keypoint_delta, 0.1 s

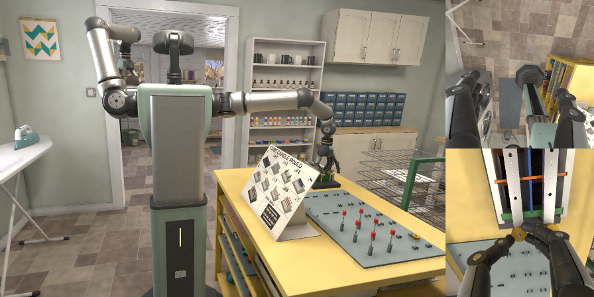R 569 486 1379, 2 100 0, 98 -2 20, 15, tips 0 -17 145, 23 11 145, 0 16 147, -23 77 145. L -543 71 1553, 0 100 0, 97 0 24, 126, tips 0 76 145, 23 -74 147, 0 -74 147, -23 -74 147. Base. Camera 1432, 1 26 96, 100 -3 0

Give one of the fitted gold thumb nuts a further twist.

R501500501505500500496501499t500499500i500501500m500501500r500500500 L500500500 B500500500
